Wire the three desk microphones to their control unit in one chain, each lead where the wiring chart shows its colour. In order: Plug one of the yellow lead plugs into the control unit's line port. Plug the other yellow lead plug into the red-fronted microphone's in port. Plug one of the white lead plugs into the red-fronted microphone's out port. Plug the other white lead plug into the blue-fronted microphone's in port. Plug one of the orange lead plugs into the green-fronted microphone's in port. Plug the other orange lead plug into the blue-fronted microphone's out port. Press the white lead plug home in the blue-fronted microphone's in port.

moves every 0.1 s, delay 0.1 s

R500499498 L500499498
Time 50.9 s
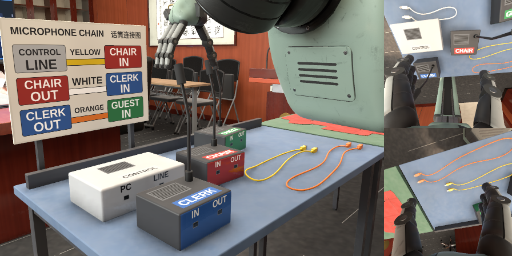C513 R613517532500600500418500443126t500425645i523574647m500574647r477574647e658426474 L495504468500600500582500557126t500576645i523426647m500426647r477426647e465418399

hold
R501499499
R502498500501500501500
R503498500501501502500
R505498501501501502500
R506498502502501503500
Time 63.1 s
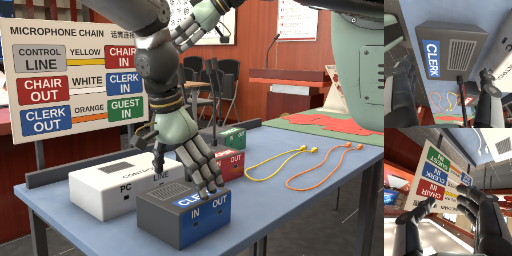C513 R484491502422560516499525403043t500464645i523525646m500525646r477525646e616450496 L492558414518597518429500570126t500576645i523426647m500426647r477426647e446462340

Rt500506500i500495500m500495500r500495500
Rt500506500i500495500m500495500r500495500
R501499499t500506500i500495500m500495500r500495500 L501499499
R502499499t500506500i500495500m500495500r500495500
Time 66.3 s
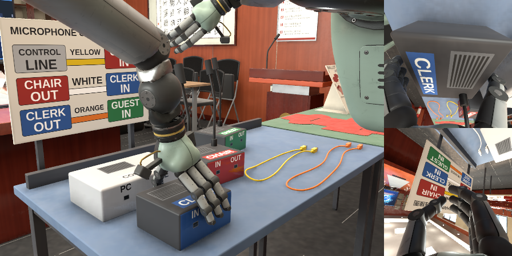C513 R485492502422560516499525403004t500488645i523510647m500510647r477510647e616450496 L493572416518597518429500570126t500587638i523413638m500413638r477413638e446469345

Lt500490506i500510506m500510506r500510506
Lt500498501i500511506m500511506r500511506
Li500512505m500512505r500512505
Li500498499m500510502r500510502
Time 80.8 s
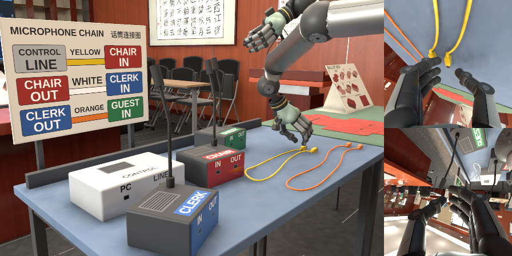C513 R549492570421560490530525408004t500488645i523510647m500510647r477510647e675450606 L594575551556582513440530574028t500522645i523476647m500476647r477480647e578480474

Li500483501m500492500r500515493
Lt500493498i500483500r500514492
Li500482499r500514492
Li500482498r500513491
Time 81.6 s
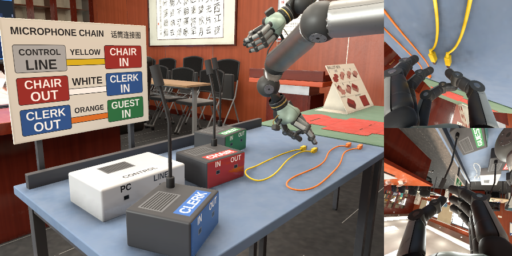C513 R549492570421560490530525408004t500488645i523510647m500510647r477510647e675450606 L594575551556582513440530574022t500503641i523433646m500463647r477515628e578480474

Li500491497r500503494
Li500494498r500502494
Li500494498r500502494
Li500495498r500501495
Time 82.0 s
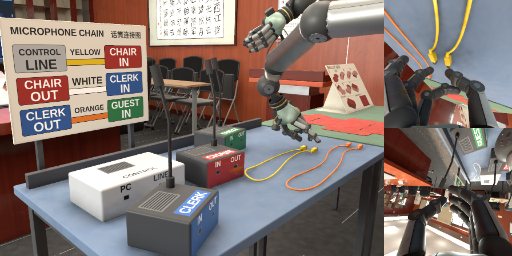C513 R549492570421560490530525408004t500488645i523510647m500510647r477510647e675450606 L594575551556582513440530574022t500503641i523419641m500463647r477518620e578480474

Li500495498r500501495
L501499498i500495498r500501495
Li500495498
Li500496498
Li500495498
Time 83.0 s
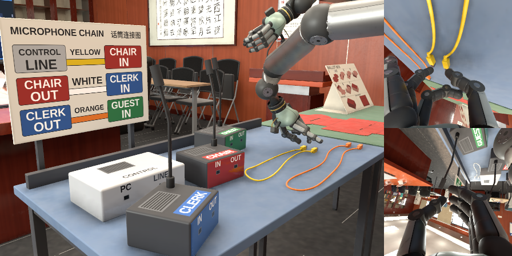C513 R549492570421560490530525408004t500488645i523510647m500510647r477510647e675450606 L593578551557582513441530575022t500503641i523403634m500463647r477520612e578482475

L501511499i500500499
Li500499499
L501500498i500500499
hold
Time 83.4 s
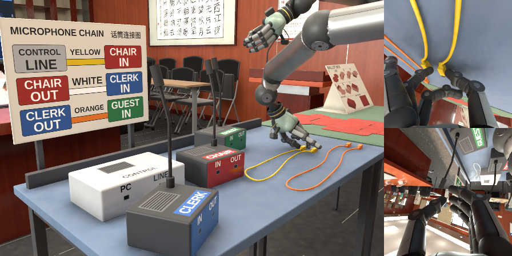C513 R549492570421560490530525408004t500488645i523510647m500510647r477510647e675450606 L593582552557581513441529576022t500503641i523403634m500463647r477520612e580485477

hold
Lt500501501m500509500
Lt500502502m500508502
Lt500504503m500508502
Lt500505503m500509501
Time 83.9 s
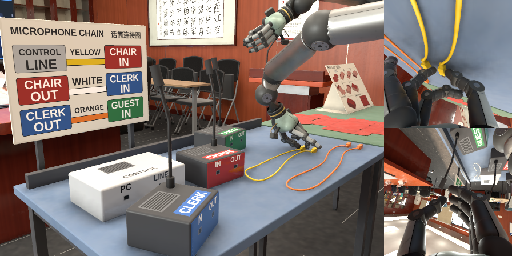C513 R549492570421560490530525408004t500488645i523510647m500510647r477510647e675450606 L593582552557581513441529575016t500502642i523404634m500469648r477520612e580485477

Lt500506503m500511500
Lt500506503m500512499
Lt500507503m500512499
Lm500512498
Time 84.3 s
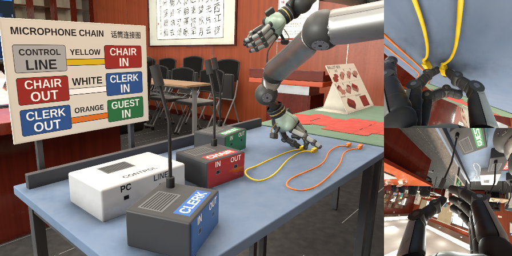C513 R549492570421560490530525408004t500488645i523510647m500510647r477510647e675450606 L593582552557581513441529575009t500504643i523404634m500477649r477520612e580485477

Lt500505502
Lt500504501
Lt500502500
Lt500500499
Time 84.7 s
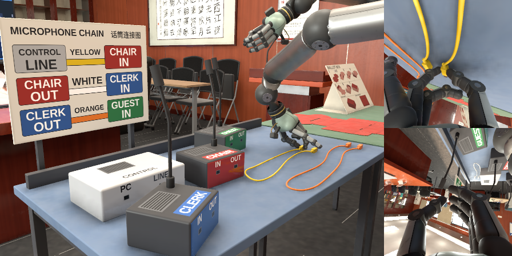C513 R549492570421560490530525408004t500488645i523510647m500510647r477510647e675450606 L593582552557581513441529575008t500505643i523404634m500480649r477520612e580485477

Lt500498500
L500500499t500496500
L500495498t500495500
L501488497t500495500
L500481498t500494499
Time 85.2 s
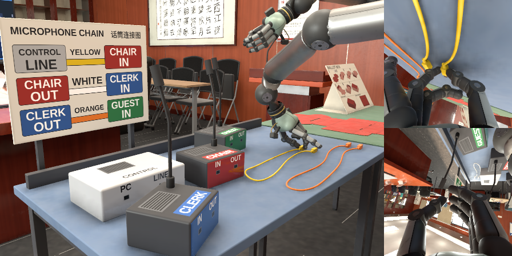C513 R549492570421560490530525408004t500488645i523510647m500510647r477510647e675450606 L593581552557581513441529575008t500505643i523404634m500479649r477520612e580485476

L500478498t500493497
L500479498t500492495
L500484498t500492494
L500491499
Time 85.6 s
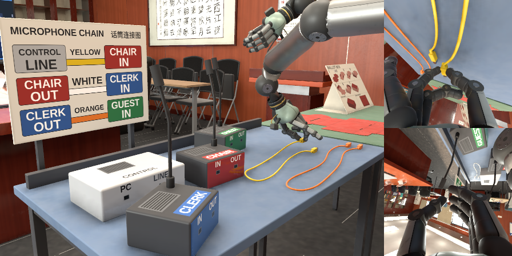C513 R549492570421560490530525408004t500488645i523510647m500510647r477510647e675450606 L593573551556582513441529575008t500504643i523404634m500479650r477520612e578479474

hold
L501499498
hold
hold
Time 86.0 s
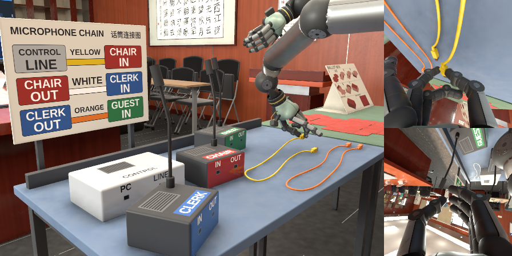C513 R549492570421560490530525408004t500488645i523510647m500510647r477510647e675450606 L593571551557581513441529575007t500502641i523404634m500478650r477520612e577478474

hold
Lt500501500i500512508
Li500516510
Lt500502501i500516509
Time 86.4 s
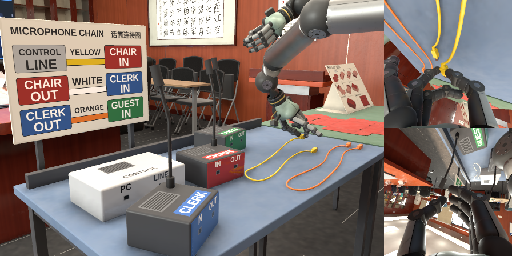C513 R549492570421560490530525408004t500488645i523510647m500510647r477510647e675450606 L593571551557581513441529575008t500504642i523409638m500479650r477520612e577478474

Li500517508
Lt500497500i500517507
Lt500494499i500518506
Lt500491498i500518505
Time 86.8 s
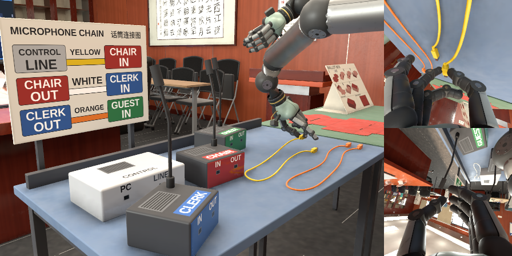C513 R549492570421560490530525408004t500488645i523510647m500510647r477510647e675450606 L593571551557581513441529575008t500507644i523430648m500481649r477520612e577478474

Lt500488496i500515503
Lt500487493i500511501
hold
hold
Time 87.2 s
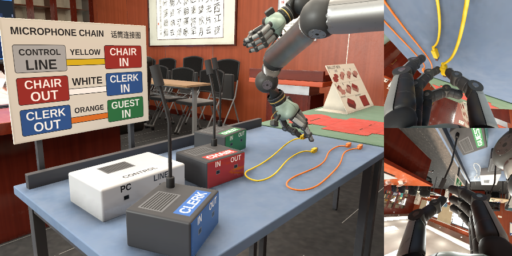C513 R549492570421560490530525408004t500488645i523510647m500510647r477510647e675450606 L593571551557581513441529575007t500502643i523448651m500477650r477520612e577478474

hold
hold
Lt500504500i500507499
Lt500506500
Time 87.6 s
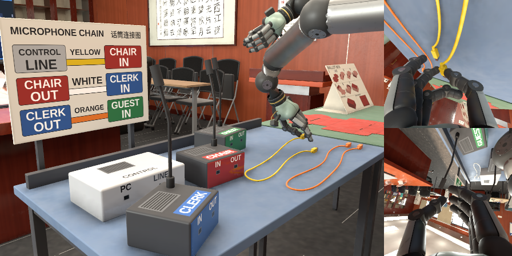C513 R549492570421560490530525408004t500488645i523510647m500510647r477510647e675450606 L593571551557581513441529575007t500501641i523450651m500476650r477520612e577478474

Lt500507500i500507499
Li500506498
Lt500498499i500506498
Lt500495499i500506498m500505498
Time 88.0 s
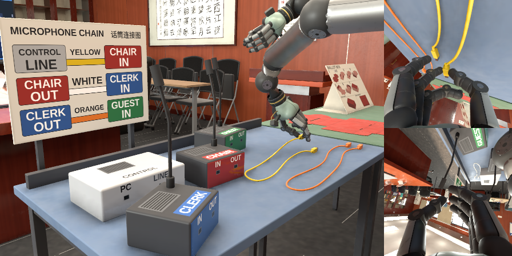C513 R549492570421560490530525408004t500488645i523510647m500510647r477510647e675450606 L593571551557581513441529575009t500510642i523460649m500483649r477520612e577478474

Li500506498
hold
hold
hold
L495496492500498502500
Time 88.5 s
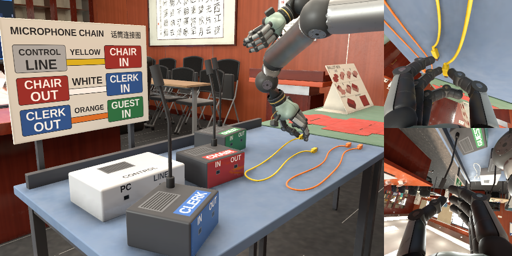C513 R549492570421560490530525408004t500488645i523510647m500510647r477510647e675450606 L593571551557581513441529575009t500508643i523466647m500482649r477520612e577478474

L489492483500496505500
L483487475500493508500
L480483469500492511500e481478461
L477480464499491513500e481473457
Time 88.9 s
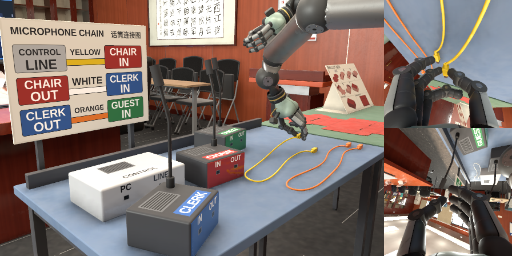C513 R549492570421560490530525408004t500488645i523510647m500510647r477510647e675450606 L588568546550585516435525572009t500508643i523466647m500482649r477520612e571474465

L477478462499490514500e485474455
L476479462499490513500e490478459
L474480462499490514500e493478459
L475480464499490514500e497478465
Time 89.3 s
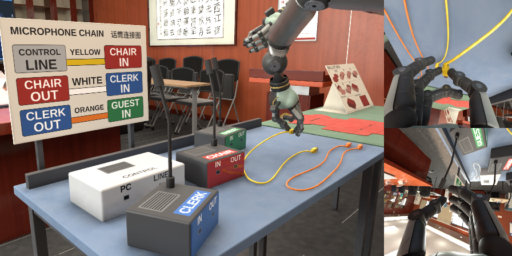C513 R549492570421560490530525408004t500488645i523510647m500510647r477510647e675450606 L577560530529593521421511561009t500508643i523466647m500482649r477520612e564463445

L474479462499490514500
L473480463499490514500
L472483463499490514500
L472486461499490513500
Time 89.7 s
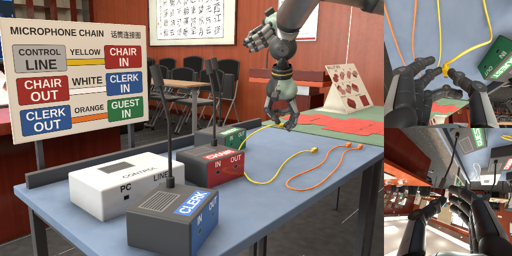C513 R549492570421560490530525408004t500488645i523510647m500510647r477510647e675450606 L565551515505597523413493548009t500508643i523466647m500482649r477520612e563454428

L473489458498489513500e505487471
L475494458498489514500
L476497458499490514500
L475499458499490513500
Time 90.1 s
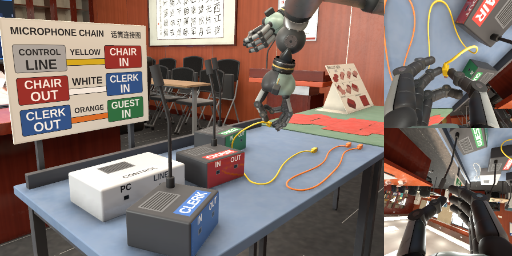C513 R549492570421560490530525408004t500488645i523510647m500510647r477510647e675450606 L552547497482596521409475534009t500508643i523466647m500482649r477520612e565449414

L472498458498489514500
L471498459498489514500e504500481
L472498460499489514500e505500480
L474497460499489514500e504508478
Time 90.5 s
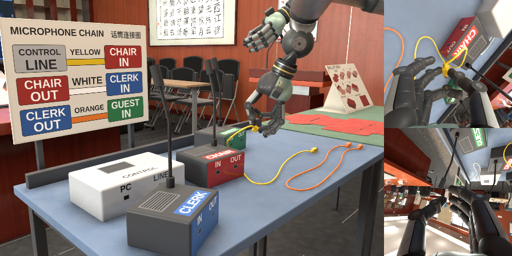C513 R548491570421560490530525408004t500488645i523510647m500510647r477510647e675450606 L539546479460590515412458520009t500508643i523466647m500482649r477520612e567449402

L475496460498489513500e502517478
L475498461498490513500e502515482
L473502462498490515500e502510487
L472509467498490515500e498514496
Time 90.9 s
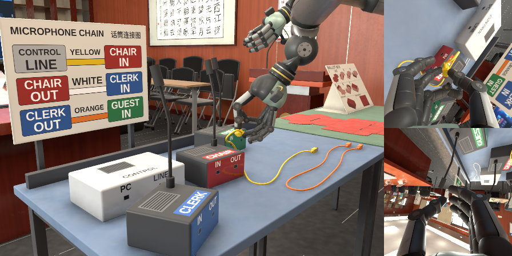C513 R549491570421560490530525408004t500488645i523510647m500510647r477510647e675450606 L528545464444582507418443509009t500508643i523466647m500482649r477520612e569454392

L471516473499490515500i500501500e494526500
L469521475499490516500e493535500
L468523475498490516500e494536502
L468524475498490516500e495536503
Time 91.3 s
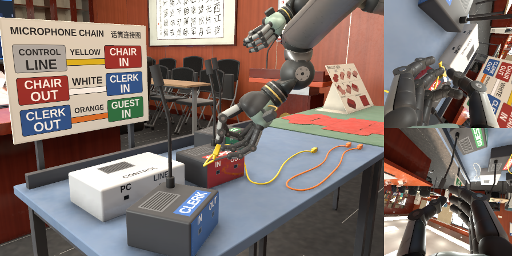C513 R549492570421560490530525408004t500488645i523510647m500510647r477510647e675450606 L513551449425566494434425498002t500506642i523467647m500486647r477520612e568464390

L468525477498491516500e495530507
L468525478498491515500
L471522482499492514500
L478522489499494510500
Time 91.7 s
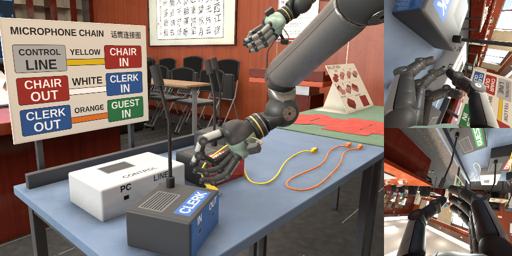C513 R548491570421560490530525408004t500488645i523510647m500510647r477510647e675450606 L498562438414547480454412492000t500505642i523467647m500487647r477520612e566476392

L485520497500497506500
L492516502
L497511502
L500508501
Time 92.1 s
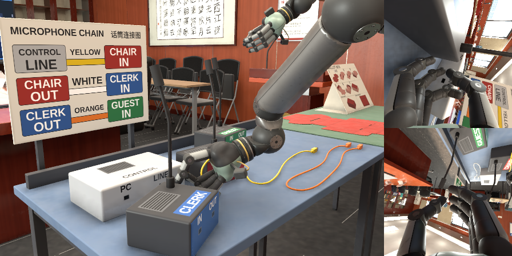C513 R548492570421560490530525408004t500488645i523510647m500510647r477510647e675450606 L490570435411538475464407490000t500505642i523467647m500487647r477520612e564482400

L500507501
L500504501
hold
hold
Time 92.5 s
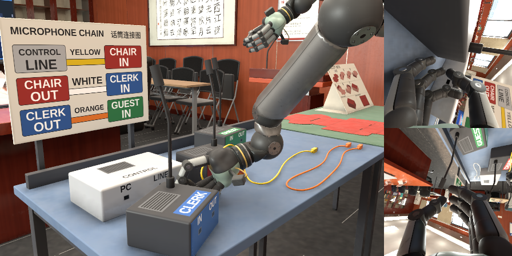C513 R549491570421560490530525408004t500488645i523510647m500510647r477510647e675450606 L489574436411538475464407490000t500505642i523467647m500487647r477520612e563483402

L501499500i500499499
Li500498499
L501499501i500497499
Li500496500
Li500496501
Li500495502
hold
Li500496502
L502495500i500497501
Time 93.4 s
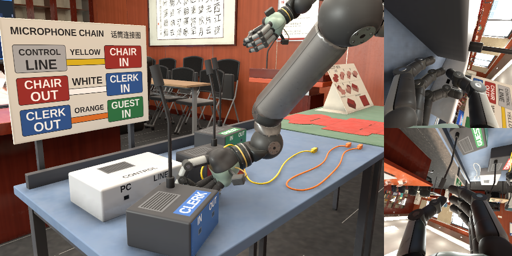C513 R549492570421560490530525408004t500488645i523510647m500510647r477510647e675450606 L489574436411538475463407490000t500505642i523466647m500487647r477520612e563483402

L503486500i500498500
L503475499i500501499
L503466498i500503499
L503467499503499499500e504489484
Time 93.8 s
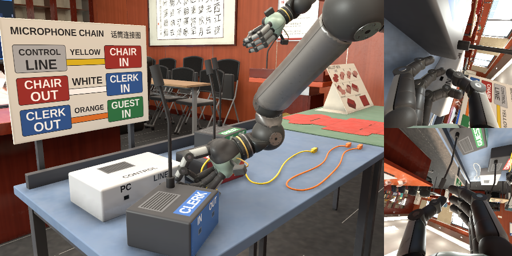C513 R548492570421560490530525408004t500488645i523510647m500510647r477510647e675450606 L490567436411538475463408490000t500505642i523465648m500487647r477520612e564481399

L504473501508497497500i500502499e504493485
L506481502512495495500e506498487
L507486502514494494500
L507488502515494494500
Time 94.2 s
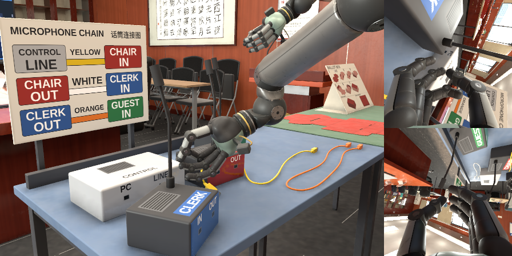C513 R548492570421560490530525408004t500488645i523510647m500510647r477510647e675450606 L492556437415546476459412476000t500505642i523468647m500487647r477520612e566478391

L507489502515494494500
L507489502515494493500
L507490503515494493500
L507490503515494493500
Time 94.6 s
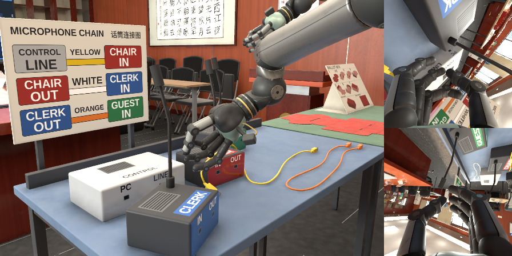C513 R548492570421560490530525408004t500488645i523510647m500510647r477510647e675450606 L495552438422560481454425453000t500505642i523468646m500487647r477520612e569477385

L509492502516494493500
L510495501516494493500
L511498501515493493500
L511501500514493493500
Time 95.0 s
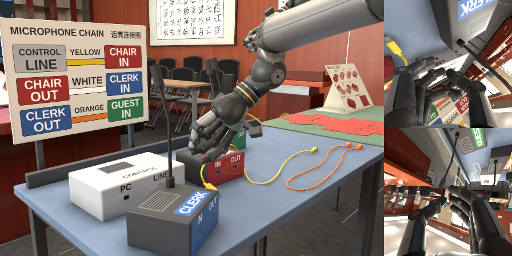C513 R548492570421560490530525408004t500488645i523510647m500510647r477510647e675450606 L499550439430571490452443433000t500505642i523468646m500487647r477520612e572476379

L511504500514493493500
L512505500515492493500
L512504500514492493500
L512504500514493492500e507500490
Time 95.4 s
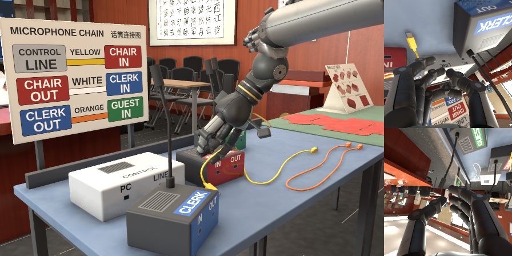C513 R548492570421560490530525408004t500488645i523510647m500510647r477510647e675450606 L504552439439579498456464418000t500505642i523468646m500487647r477520612e575476374

L511507501514493492500e506500490
L508509502514492493500e505502492
L506512503514491493500e504504495
L504514504514491493500
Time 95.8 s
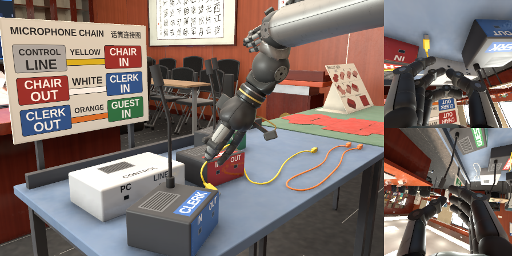C513 R549492570421560490530525408004t500488645i523510647m500510647r477510647e675450606 L507556440448585509463487408000t500505642i523468646m500487647r477520612e578476370

L503514505513491492500
L503515506513491492500
L502515506514491493500
L502514504513492493500
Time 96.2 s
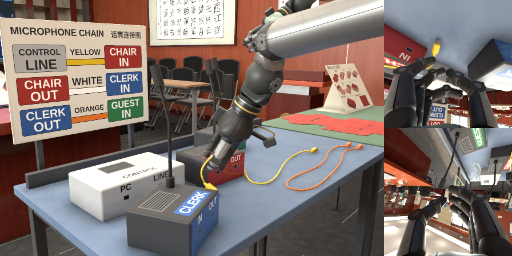C513 R548492570421560490530525408004t500488645i523510647m500510647r477510647e675450606 L508562442456588518475507403000t500505642i523468646m500487647r477520612e579479368

L502513504512493494500
L502511504510494495500
L502508503507495496500
L502504502504497497500
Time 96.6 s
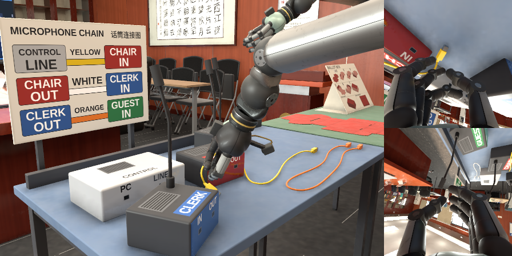C513 R548492570421560490530525408004t500488645i523510647m500510647r477510647e675450606 L509569444462588530489527404000t500505642i523468646m500487647r477520612e581482367

L502502501502498499500
hold
hold
hold
